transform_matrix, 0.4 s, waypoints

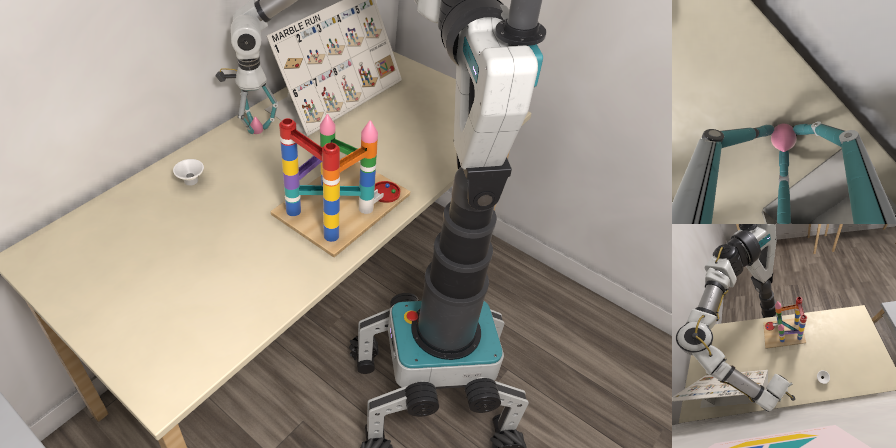R 518 -494 776, 0 -1 -100, -51 -86 0, 34, tips 0 -24 199, 20 11 199, -21 12 199. Base. Camera 381 1000 1873, -5 -70 -71, -100 7 0
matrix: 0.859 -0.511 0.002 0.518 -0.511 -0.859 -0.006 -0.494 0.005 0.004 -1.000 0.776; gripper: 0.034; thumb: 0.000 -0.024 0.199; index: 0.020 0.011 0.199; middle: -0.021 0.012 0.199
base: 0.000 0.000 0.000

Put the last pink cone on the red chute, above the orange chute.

matrix: 0.859 -0.511 0.002 0.518 -0.511 -0.859 -0.006 -0.494 0.005 0.004 -1.000 0.782; gripper: 0.018; thumb: 0.000 -0.011 0.195; index: 0.003 0.002 0.193; middle: -0.004 0.002 0.194
